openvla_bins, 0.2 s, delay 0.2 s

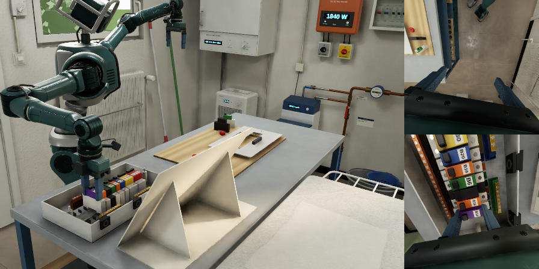R -325 175 1113, -4 94 34, 84 22 -51, 44. L -141 -476 1998, -4 94 33, -70 -26 67, 110. Base. Camera 624, 4 -94 -34

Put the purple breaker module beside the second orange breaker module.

128 130 129 128 128 128 75 128 128 128 128 128 128 255 128 128 128
